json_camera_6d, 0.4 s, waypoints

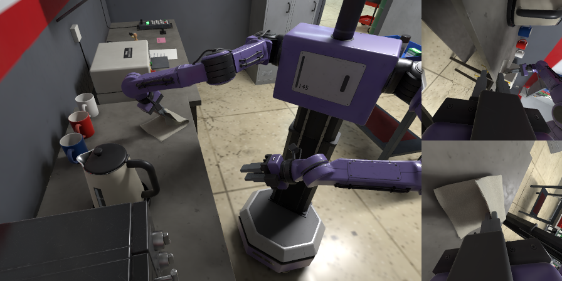R -210 -123 1095, 32 36 87, 52 -84 16, 3. L 115 101 793, -76 11 64, -44 -81 -39, 24. Camera 1613, 0 -75 -66
{"right": {"position": [-0.210, -0.123, 1.095], "rotation": [-0.789, -0.405, 0.462, 0.522, -0.839, 0.156], "gripper": 0.003}, "left": {"position": [0.115, 0.101, 0.793], "rotation": [-0.477, 0.574, -0.665, -0.437, -0.812, -0.387], "gripper": 0.024}}

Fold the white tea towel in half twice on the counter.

{"right": {"position": [-0.221, -0.104, 1.093], "rotation": [-0.789, -0.410, 0.457, 0.476, -0.879, 0.033], "gripper": 0.000}, "left": {"position": [0.115, 0.101, 0.793], "rotation": [-0.478, 0.574, -0.665, -0.437, -0.812, -0.387], "gripper": 0.024}}
